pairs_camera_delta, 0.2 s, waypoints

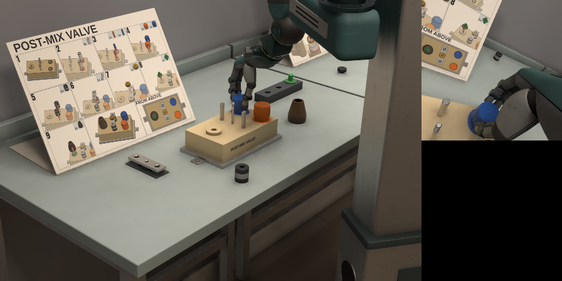R 72 -102 1693, -18 92 36, -42 -40 81, 32, tips 16 23 124, 22 70 125, 4 71 124. Base. Camera 731, 1 -90 -43

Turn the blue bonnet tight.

position x=-1 y=+1 z=-2 rotation rx=+8.5 ry=-12.6 rz=-18.2 grip=+5 thumb thumb_x=-1 thumb_y=-2 thumb_z=+0 index index_x=+0 index_y=+2 index_z=+0 middle middle_x=+0 middle_y=+3 middle_z=+0 | base forward=+0 left=+0 turn_left=+0.0
